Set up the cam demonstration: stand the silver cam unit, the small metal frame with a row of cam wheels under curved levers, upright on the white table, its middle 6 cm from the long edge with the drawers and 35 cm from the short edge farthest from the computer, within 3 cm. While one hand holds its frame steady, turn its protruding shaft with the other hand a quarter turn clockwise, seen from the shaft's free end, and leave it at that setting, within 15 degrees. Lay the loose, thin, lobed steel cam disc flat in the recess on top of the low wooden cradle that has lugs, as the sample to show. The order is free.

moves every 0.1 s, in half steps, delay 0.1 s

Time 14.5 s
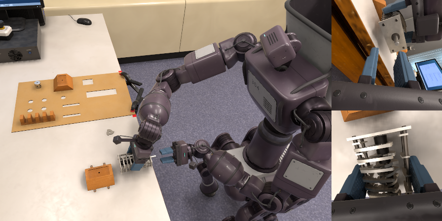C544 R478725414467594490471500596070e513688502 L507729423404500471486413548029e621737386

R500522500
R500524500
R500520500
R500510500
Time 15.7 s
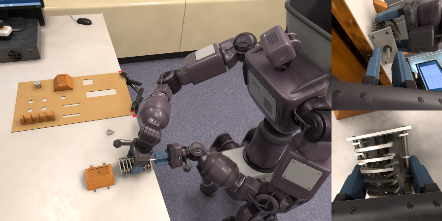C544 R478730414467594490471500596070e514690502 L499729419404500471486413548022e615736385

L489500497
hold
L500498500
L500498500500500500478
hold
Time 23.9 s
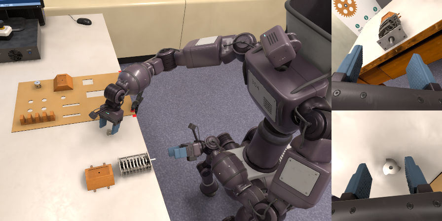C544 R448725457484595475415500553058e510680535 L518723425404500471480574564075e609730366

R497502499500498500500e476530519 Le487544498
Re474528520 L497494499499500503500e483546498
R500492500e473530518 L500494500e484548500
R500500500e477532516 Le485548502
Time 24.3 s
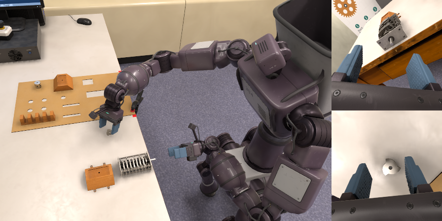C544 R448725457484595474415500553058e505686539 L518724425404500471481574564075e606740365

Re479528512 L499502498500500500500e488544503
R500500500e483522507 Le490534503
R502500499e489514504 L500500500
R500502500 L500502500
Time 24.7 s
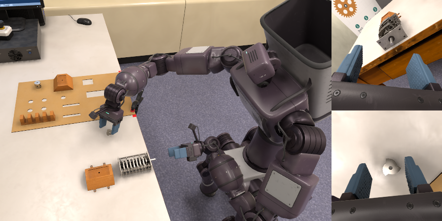C544 R448726457484595475415500553058e501691541 L517724425404500472481574564075e604748366

hold
hold
hold
hold
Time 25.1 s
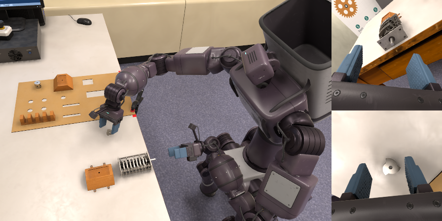C544 R447726457484595474415500553058e501691541 L517724425404500471480574564075e604748366

R499512503500500500494
R499520505500498500500
R496532505
R494534501500496500500
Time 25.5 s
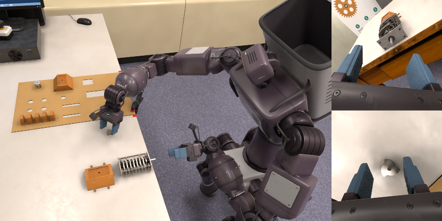C544 R447729457484595474414500552052e502693541 L517724425404500471481574564075e604748366

R496528500 L500500500
R497518499
R499510498
hold
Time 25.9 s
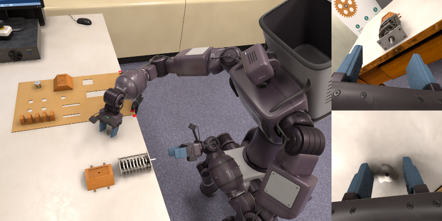C544 R446732457485595474414500551052e502694540 L517724425404499471480574564075e604748366

hold
R500510500500500500480
hold
hold
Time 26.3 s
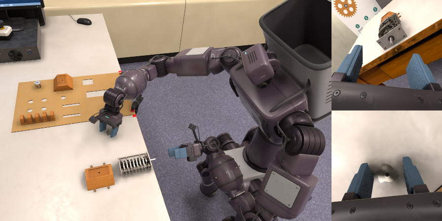C544 R446732457485595474414500551046e502694540 L517724425404500471481574564075e604748366

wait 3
R501510497500500500495
hold
hold
R501500497
R500490496
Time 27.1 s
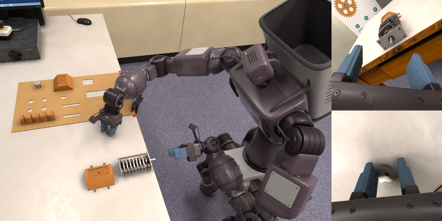C544 R446732457485596474414500550036e502694540 L517724425404500471481574564075e604748366

R500466488
R499444479500496500500
R501444462500486500500
R502458448500478500500
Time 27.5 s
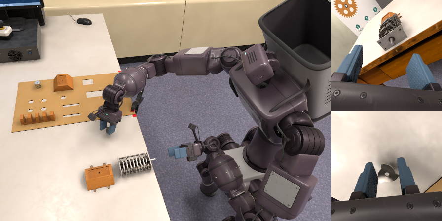C544 R446723453486595473412500547036e499690537 L517724425404499471480574564075e604748366

R503474433500472500500
R502484425500468500500
R502492420500464500500
R501496418500462500500
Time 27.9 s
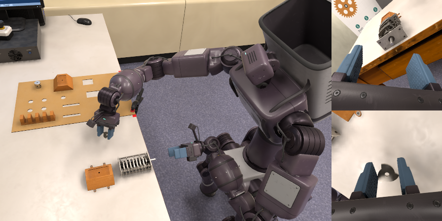C544 R446719438492595471403500526036e495688524 L517724425404500471480574564075e604748366

R502496420500462500500
R502494420500462500500
R503494422500462500500
R502494420498464501500
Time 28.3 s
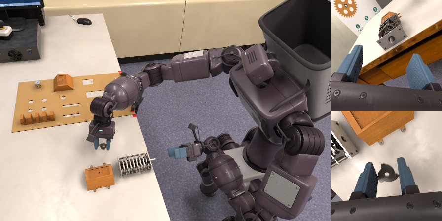C544 R446718421501595470400500498036e493685506 L517724425404500471480574564075e604748366

R503496422498466501500
R503498422500468500500
R502504429501474502500
R502506436501482502500
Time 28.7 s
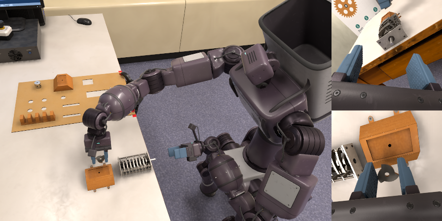C544 R446717405508595471403500475036e494680488 L517724425404500471480574564075e604748366

R501508455500490500500
R501506469
R499506487
hold
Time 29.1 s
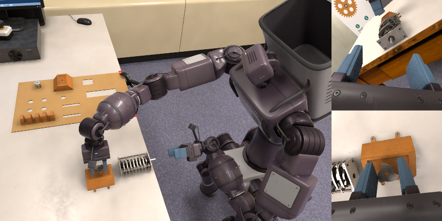C544 R446719398509595471404500470036e496678478 L517724425404500471481574564075e604748366

hold
hold
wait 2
R499508503
R499516503
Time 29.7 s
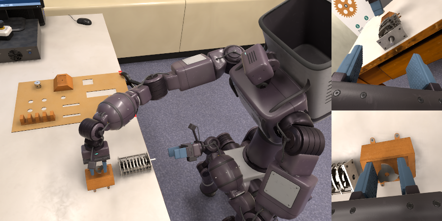C544 R446719398509595471404500471036e497678479 L517724425404500471481574564075e604748366

R500524504
R499524503
R499520503
R500512500500502500500
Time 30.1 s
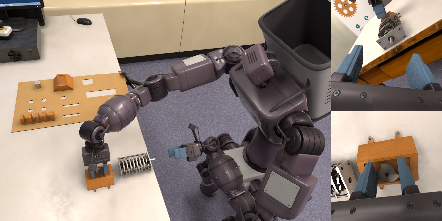C544 R446724399509595471404500471036e497680479 L517724425404500471481574564075e604748366

R500506500
hold
hold
R500500500500500500514
R500500500500500500510
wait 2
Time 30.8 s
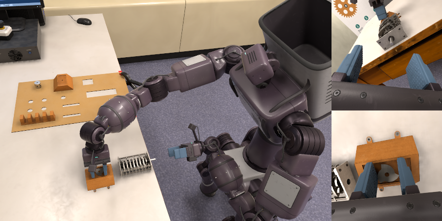C544 R446724399509595471404500471038e497681479 L517724425404500471481574564075e604748366

hold
hold
R500496500500500500510
R499488503
R499470505500500500530
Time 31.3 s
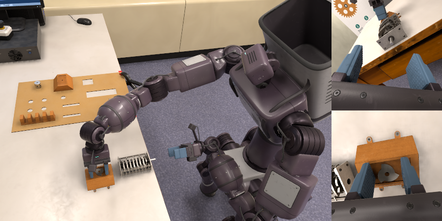C544 R446723399509595471404500471046e497680479 L517724425404500471481574564075e604748366

R497448511
R496430516500500500526
R493422520
R493430520e490474515
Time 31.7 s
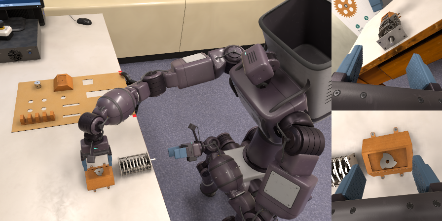C544 R445710402508595471404500472080e494675483 L517724425404500471480574564075e604748366

R495450515
R498472508
R499488503
hold
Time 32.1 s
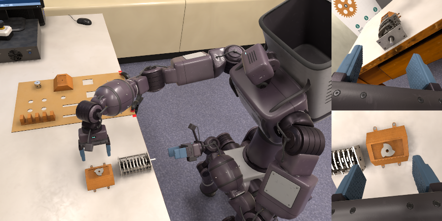C544 R445703404509595471404500472080e493672485 L517724425404500472481574564075e604748366

hold
hold
hold
hold
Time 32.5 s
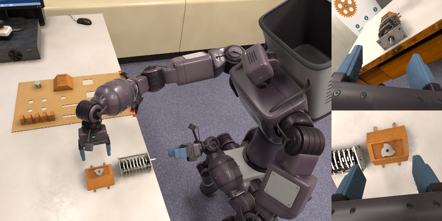C544 R445703404509595471404500472080e493672485 L517724425404500471481574564075e604748366

hold
hold
hold
hold
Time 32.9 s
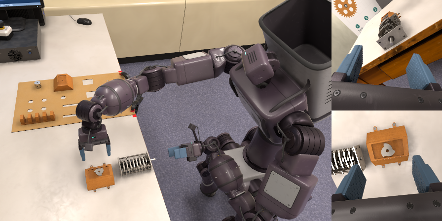C544 R445703404509595471404500472080e493672485 L517724425404500471481574564075e604748366

done
